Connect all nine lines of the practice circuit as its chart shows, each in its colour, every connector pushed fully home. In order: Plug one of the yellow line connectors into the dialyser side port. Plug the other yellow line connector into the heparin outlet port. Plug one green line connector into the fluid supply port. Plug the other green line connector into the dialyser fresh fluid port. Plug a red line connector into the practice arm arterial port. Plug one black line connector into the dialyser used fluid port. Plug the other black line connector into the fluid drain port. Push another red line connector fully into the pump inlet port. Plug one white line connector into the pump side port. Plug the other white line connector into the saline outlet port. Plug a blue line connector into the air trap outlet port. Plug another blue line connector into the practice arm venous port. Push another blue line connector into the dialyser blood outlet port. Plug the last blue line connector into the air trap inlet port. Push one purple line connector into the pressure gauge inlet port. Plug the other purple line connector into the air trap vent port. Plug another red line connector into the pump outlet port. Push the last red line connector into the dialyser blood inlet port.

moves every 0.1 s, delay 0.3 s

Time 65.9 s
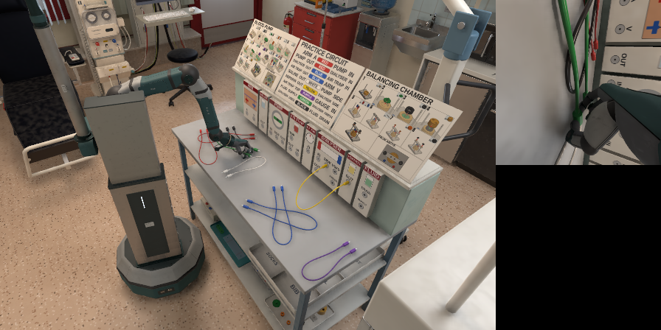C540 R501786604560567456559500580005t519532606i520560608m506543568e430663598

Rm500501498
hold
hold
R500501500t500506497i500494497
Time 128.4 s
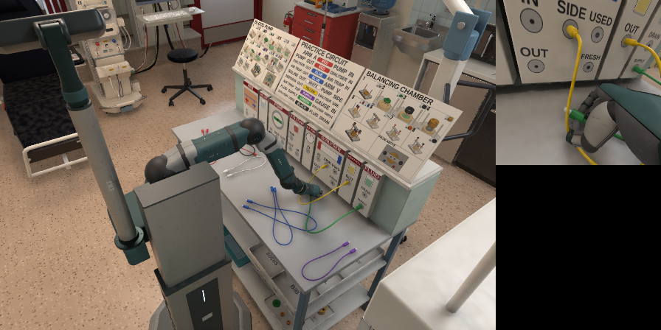C540 R575787532507588548599500486006t518533607i518565608m506544574e503667489

Rt501518490i503483491m500500497
Rm500500497
Ri502484491m500500497
Rm500500497
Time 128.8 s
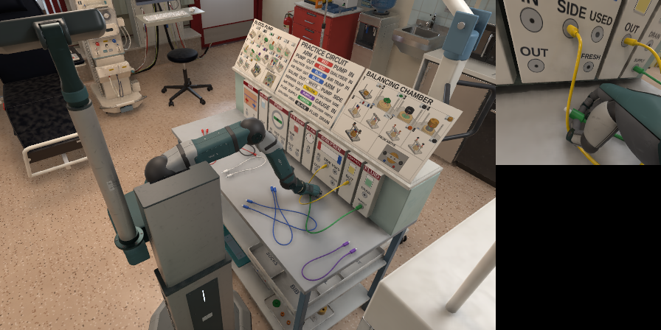C540 R575787532507588548599500486002t519535605i519561606m506544571e503667489

Rt502517490m500500497
hold
Ri504483490m500500497
hold
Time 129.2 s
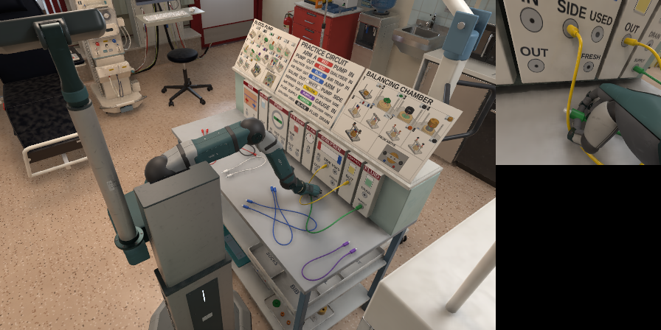C540 R575787532507588548599500486002t518536605i518561607m506544568e503667489

hold
Rm500501498
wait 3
R500500500500500500500
R502495499
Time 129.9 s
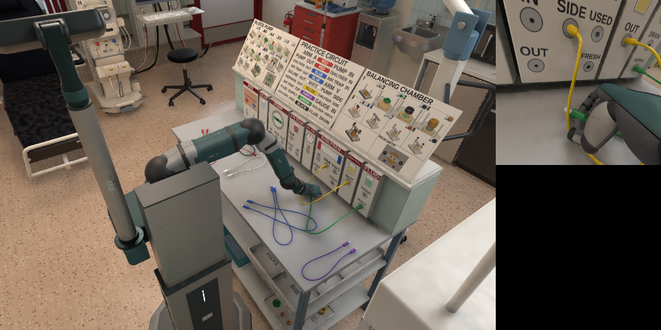C540 R575787532507588548599500486002t518536605i518562607m507545563e503667489

R504489497500501501500
R507485492501504503500t502515492i503484492
R509483487502507505500t501511494i502488494m500501499
R510483483504510507500t500507497i501491497
R511483480506513508500i500492496
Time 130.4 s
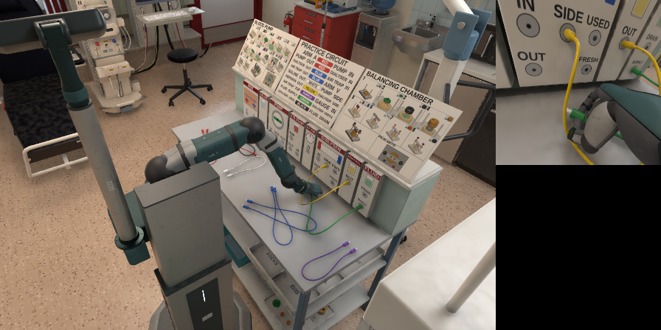C540 R577783530506587548599502483002t518536605i518562607m507545563e503664488

R510487482507515509500
R508490487507514510500
R506492493507514510500
R504492497507514510500
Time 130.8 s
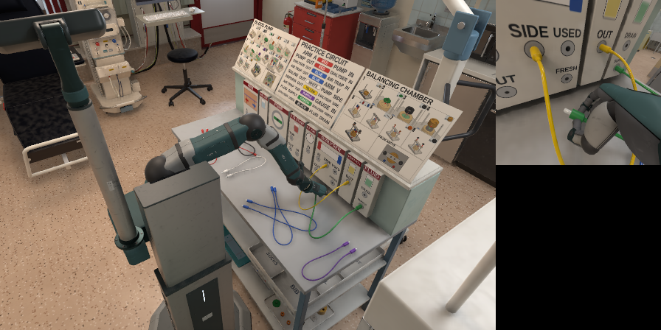C540 R581777523505584554593515467004t517535606i518562608m506546562e503658483

R503494499507514510500
R503494502506514510500
R505495505506513510500
R507495508505513510500
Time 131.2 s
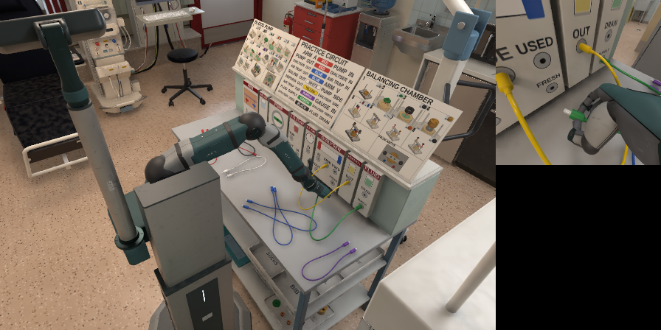C540 R583773522506579561580533451004t517535605i518562608m506546562e502656482

R509496510504513511500
R511497511503512511500
R512498510502509509500t502509496i501491496m500499501
R511500508501506507500t503511495i502489495
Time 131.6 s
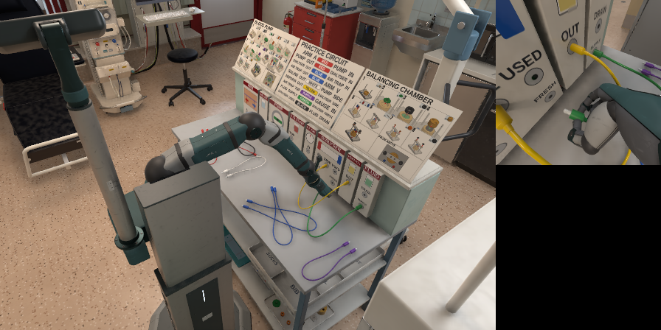C540 R586771526506575566561550438004t517535605i518562608m506546562e503658483

R507499505500503504500t503510495
R502499502500501501500t501508496i501492496
R500500500
Rt501508497
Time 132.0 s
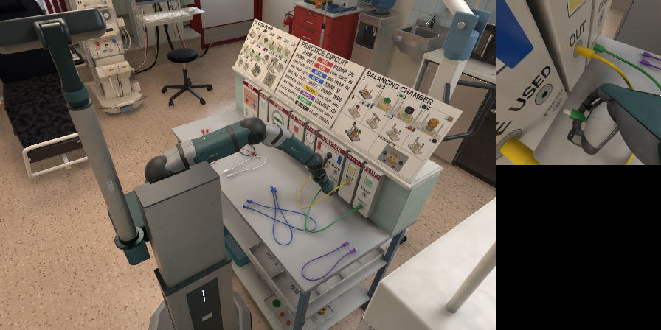C540 R590771529505574567551555434003t518535605i519562608m507545563e504664485

hold
hold
hold
hold
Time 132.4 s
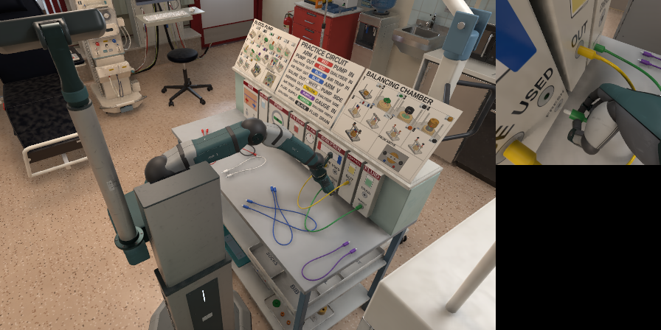C540 R590771529505574567551555434003t517535606i518562608m507545563e504664485

hold
hold
hold
hold
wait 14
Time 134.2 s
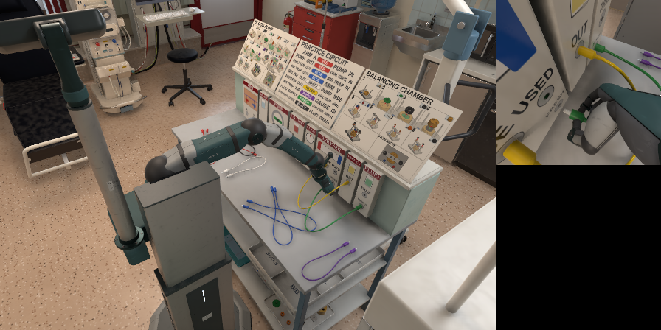C540 R590771529505574567551555434004t517535606i518562608m507545563e504664485

hold
hold
hold
hold
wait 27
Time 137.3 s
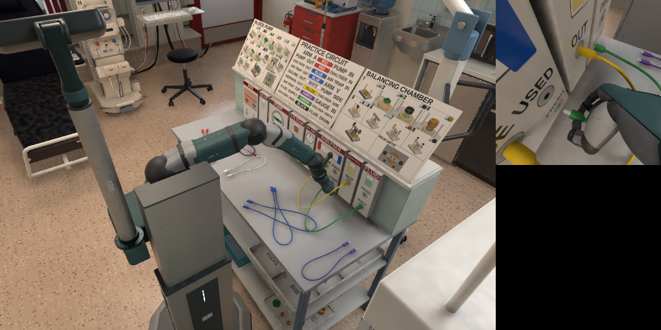C540 R590771529505574567551555434004t517535606i518562608m507545563e504664485

hold
hold
Rt502509495
hold
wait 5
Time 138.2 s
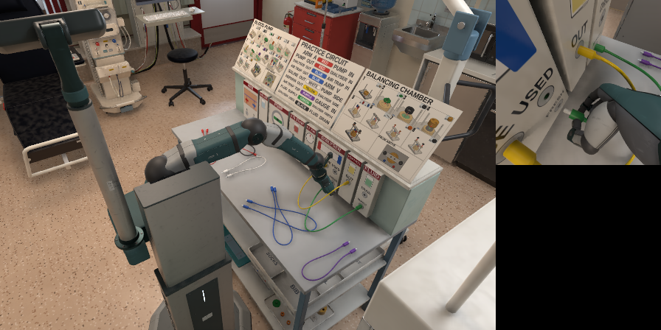C540 R590771529505574567551555434003t518535605i518562608m507545563e504664485

hold
hold
hold
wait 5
R501500501501503501500
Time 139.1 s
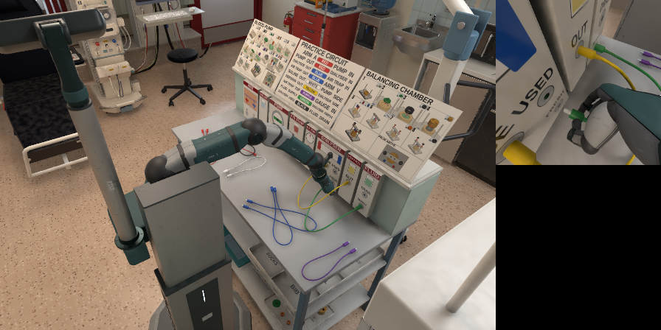C540 R590771529505574567551555434003t518535605i518562608m507545563e504664485

R501501503502506502500
R501503503502507502500
R501503503502507502500
R501502502502506501500
R501501501502505501500
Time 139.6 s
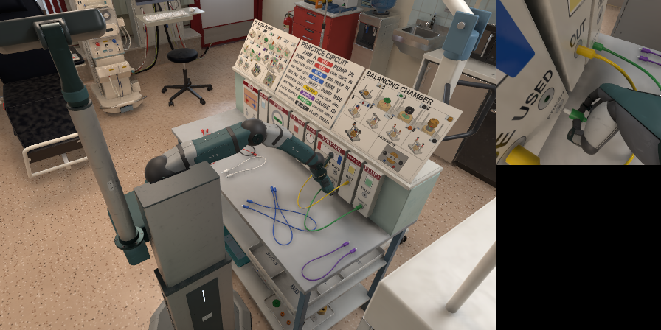C540 R591771530508573568546558432003t518535605i518562608m507545563e504666485

hold
hold
Rt500508496
hold
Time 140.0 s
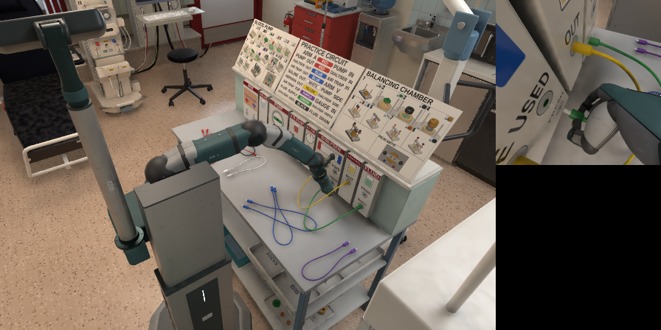C540 R591772530512571569540560431003t518535605i518562608m507545563e504667486

hold
hold
hold
hold
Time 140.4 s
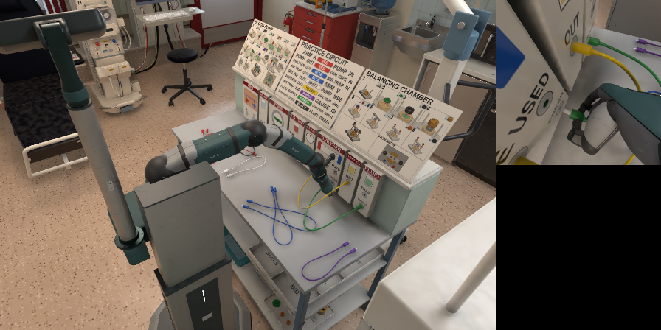C540 R591772530512571569540560431003t517535605i518562608m507545563e504667486

hold
hold
hold
hold
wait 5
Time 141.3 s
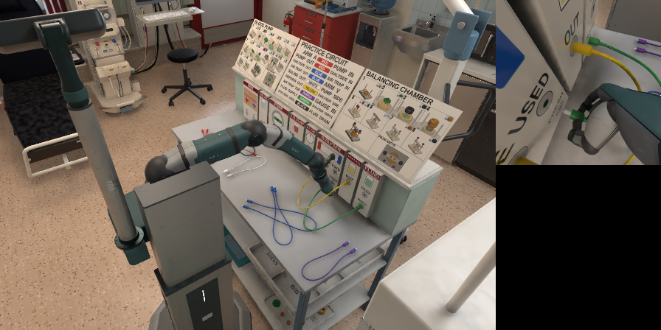C540 R591772530512571569540560431003t517535605i518562608m507545563e504667486

hold
R502500501
R503500501
R503500501
R504499501
R504499502
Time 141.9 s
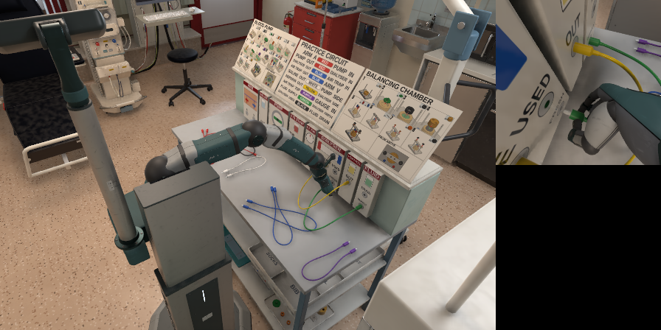C540 R592772531512572569540560431003t517535605i518562608m507545563e504667486

R504499502
R504499502
R503499502
hold
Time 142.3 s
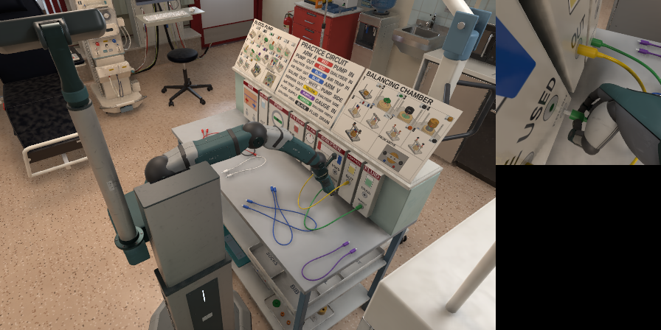C540 R594772531512571569540560431003t517535605i518562608m507545563e505669486

Rt502509496i502490495
Rt502511495i502488494
Rt503513494i503486493
Rt503516492i503484491
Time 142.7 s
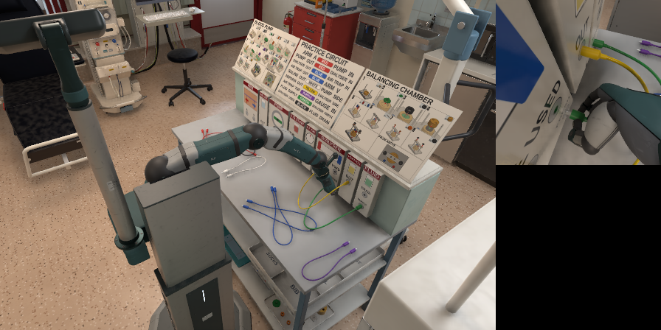C540 R594772532512572569539560431003t517536605i518562608m507545563e505670486

R502498501t504517490i504482489
R503496501t503517490
R504493501
R503492501i503482490
R503493502
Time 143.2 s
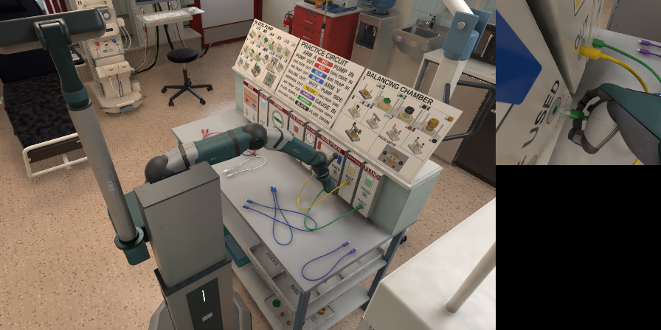C540 R594772532512572569539560431002t517536605i519562607m507545563e505670486

R504495504
R506495505
R507494506
R509494507
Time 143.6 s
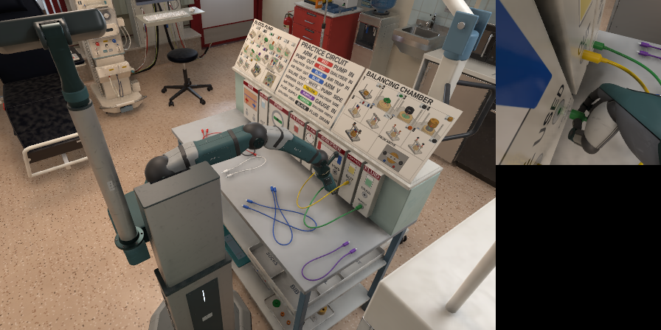C540 R595770532511572569539560430002t517537605i518562607m507545563e505670486

R511493508
R509494506
hold
hold
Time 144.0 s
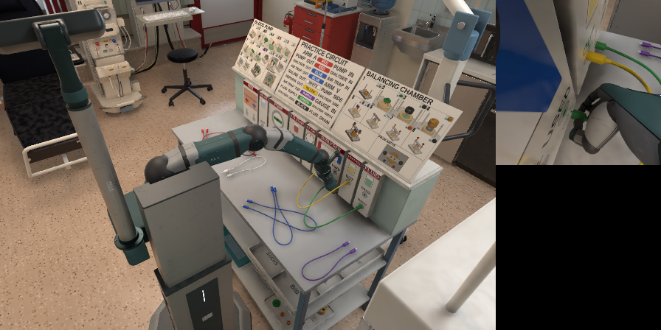C540 R596770533511572569538561430001t515538604i518563608m507545563e505673487

hold
Rt502508496i502489495
R505495504500500500500t500500499i500499500
Rt500498500i500501500
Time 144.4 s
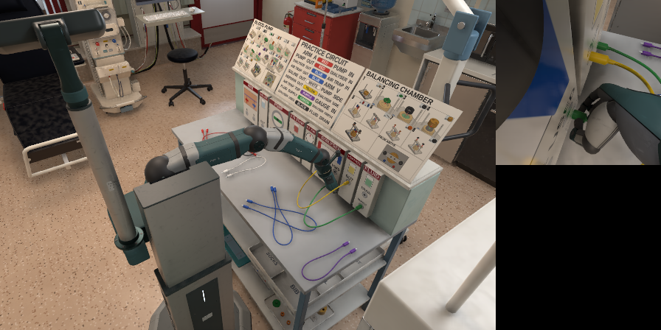C540 R597770534512572569539561431002t515538604i518563608m507545563e505673487

Rt500495500i500502499
R500501500500500501500t500494502i500499499m500500502
Rt501499501i501495499
Ri501493499
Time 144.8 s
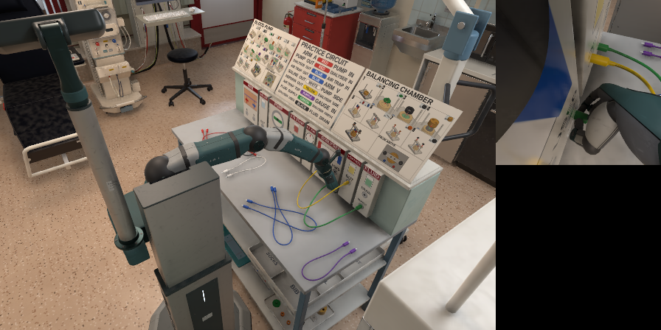C540 R598769534513571570539561431006t515536604i517568609m507545563e505673487

R499502499499500502500i501493498m500499501
R499502499499500502500i501492498
R498500499i501493498
Rt499490501i500503498m500500502
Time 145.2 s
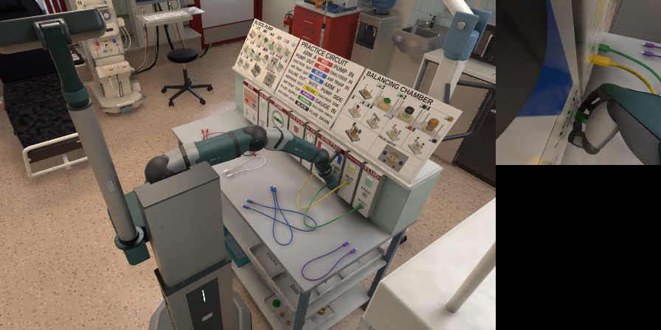C540 R598769534513570570539561431006t516535605i517567609m506545565e505673487

R498500499t500489501i500505497m500500506
R498501499t501490501i500505497m500500506
R499502498i500504499m500500506
R500502497i500502501m500499505
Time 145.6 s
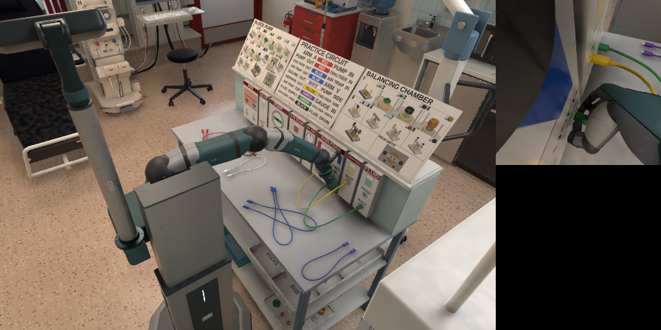C540 R598770534513571569539561431013t515528606i517568607m507544567e505673487

R499501497500501500500t500499500m499500505
R498501498t500499500m499501505
R497501499
R498500499
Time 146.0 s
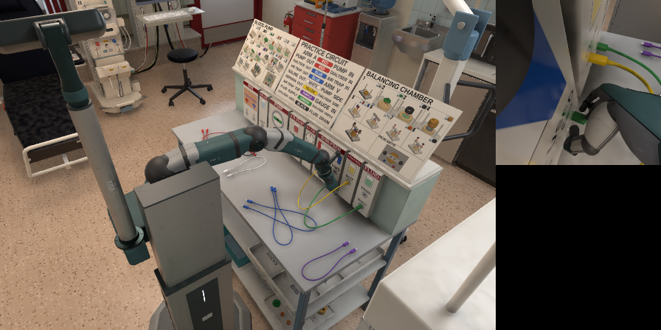C540 R597770533513571569539561431019t517524606i517572607m506543573e505672486

hold
hold
R496495495500501501500t501503500i500497500m501500499
R491490488t500502500i500498500m501499498
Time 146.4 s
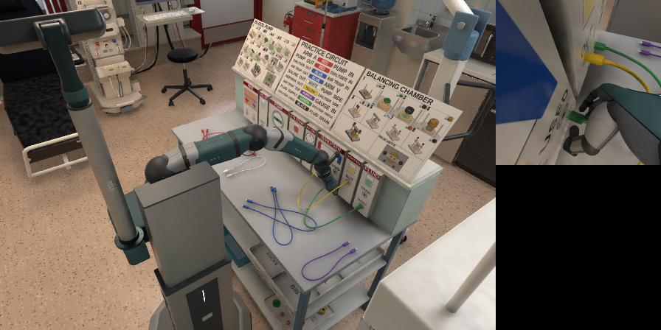C540 R596770532513571569538561430020t517523606i517572607m506544576e505671486

R484481483500501501500t501508498i501493498m500499497
R477474480500501500500t501513496i502489496m500500497
R470470478500502500500t500500499i500498500m500500499
R464469477t500502500i500497500m500500498
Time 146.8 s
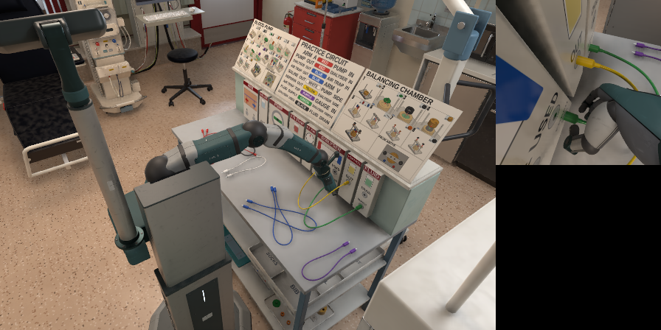C540 R592765527514571569537561430012t517528605i518567606m506543574e504663484

R459470478t499493503i498506503m500500501
R455472481i499504502
R452474484m500500502
R452475486t500498500
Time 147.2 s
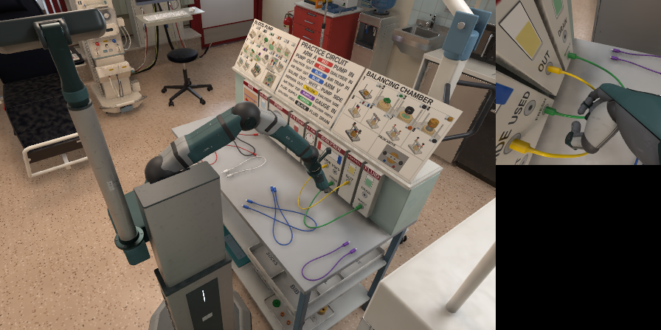C540 R578753518516571569536561429008t517530605i518564606m506543572e495641479

R456479489
R463483492
R478491497
R492497500
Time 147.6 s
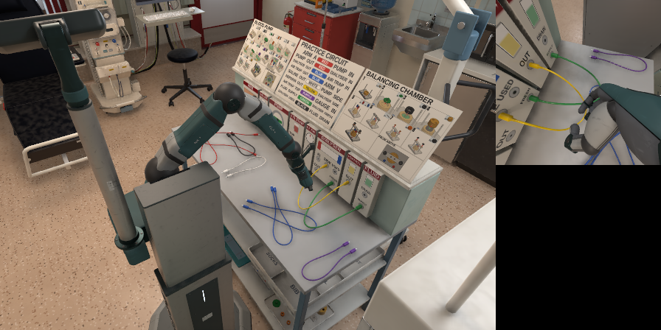C540 R559743512516571569536561429015t517526606i517568608m506543574e482624475

hold
R500500501
hold
B506500502
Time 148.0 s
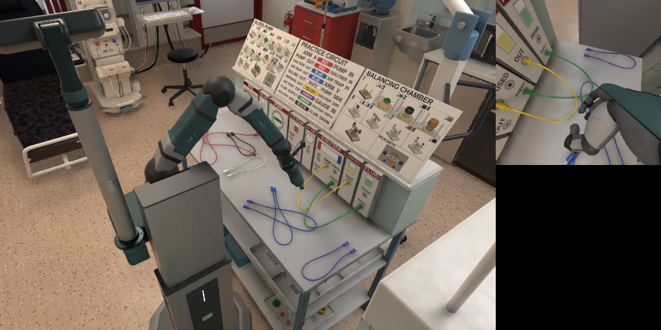C540 R553741511515571569536561429015t517526606i517568608m506543574e478620474

B517500505
B530500508
B542500512
B551501515
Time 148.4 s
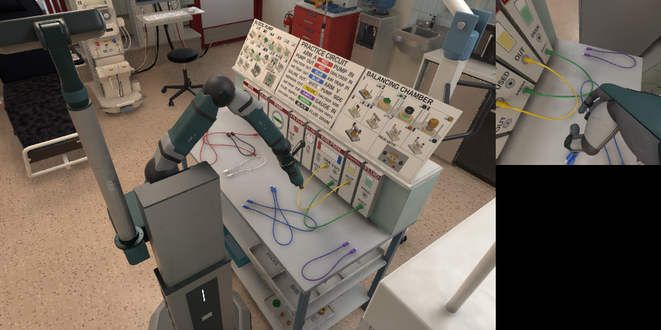C540 R550741515514571569536561430015t517526606i517568608m506543574e476620477

B558501518
B563501517
B566501518
B565501519
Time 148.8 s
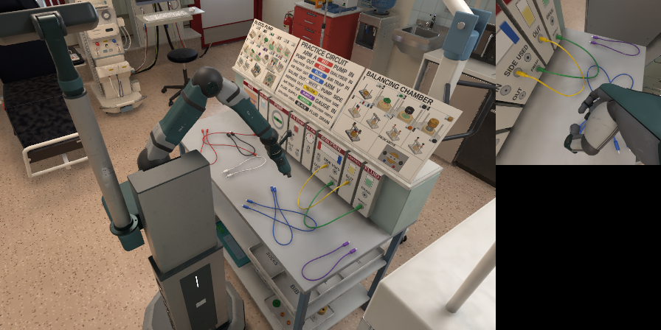C540 R536741536511571569539561431015t517526606i517568608m506543574e463620495

B562501518
B557501516
B550501514
B540501511
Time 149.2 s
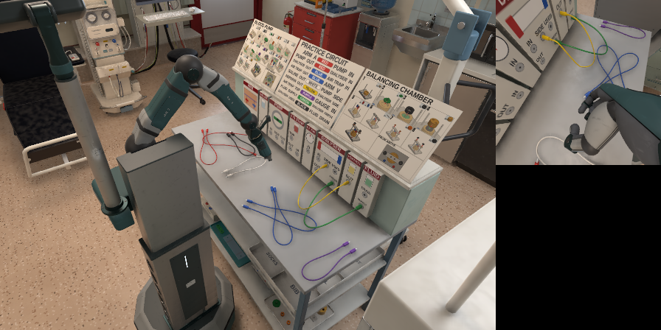C540 R512741567507571570543561433015t517526606i517568608m506543574e444620519

B529500507
B516500503
B506500499
B503500491
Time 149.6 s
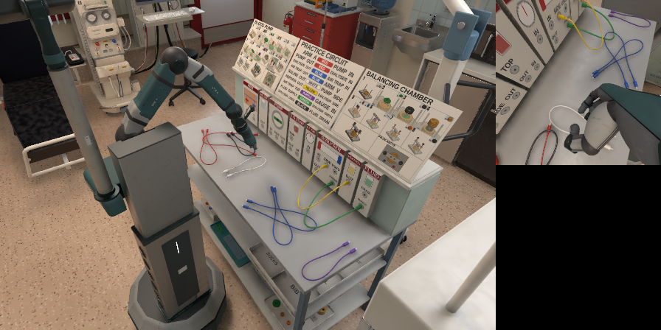C540 R500741582505571570545561435015t517526606i517568608m506543574e432620534

B507500478
R499500501 B511500464
R499500501 B515500452
R501500499 B518499442
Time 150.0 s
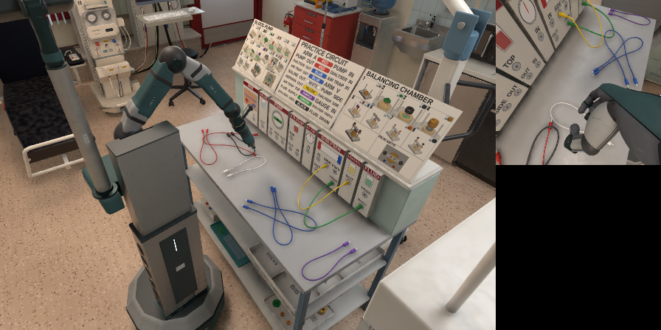C540 R501741580507571570543561434015t517526606i517568608m506543574e431620535

B520499434
B522499428
B524498424
B525498421
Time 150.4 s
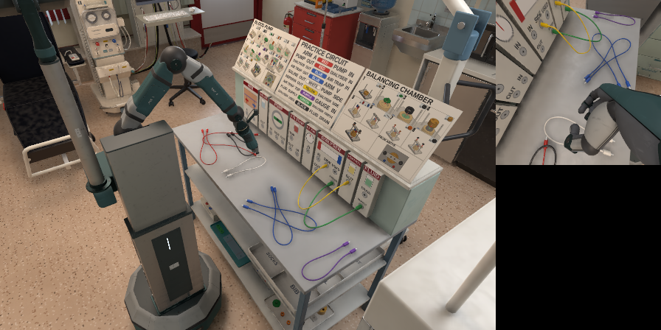C540 R510741565520571567530561427015t517526606i517568608m506543574e432620534

B524498422
B523498426
R500500499 B522498431
B520499439
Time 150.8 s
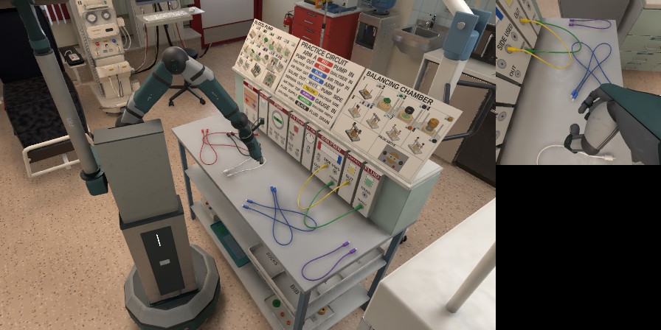C540 R516741545535571561512561422015t517526606i517568608m506543574e434620533

B517499448
R500500500 B513499458
B509499470
R500500500 B505500483
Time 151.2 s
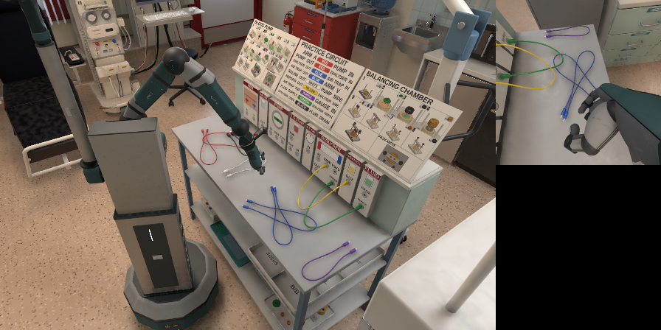C540 R518741529545571554498561421015t517526606i517568608m506543574e434620532

R500500501
hold
hold
R499501508498494499500
